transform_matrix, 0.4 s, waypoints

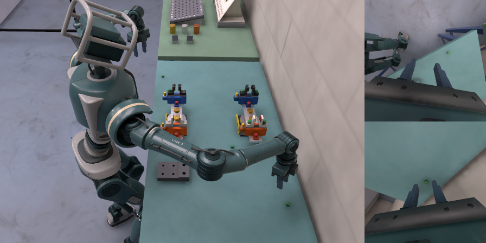R 491 -589 102, 5 -18 -98, 95 31 -1, 34. L 338 334 231, 1 -1 -100, 96 27 0, 47. Base. Camera -212 -964 1110, 38 60 -70, 85 -52 2
right matrix: -0.302 0.952 0.047 0.491 0.936 0.305 -0.175 -0.589 -0.181 -0.009 -0.983 0.102; gripper: 0.034
left matrix: -0.272 0.962 0.006 0.338 0.962 0.272 -0.007 0.334 -0.009 0.004 -1.000 0.231; gripper: 0.047
base: 0.000 0.000 0.000

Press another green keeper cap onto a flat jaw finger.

right matrix: -0.239 0.970 0.049 0.502 0.947 0.244 -0.207 -0.638 -0.212 -0.003 -0.977 0.055
left matrix: -0.272 0.962 0.005 0.337 0.962 0.272 -0.007 0.335 -0.008 0.003 -1.000 0.230
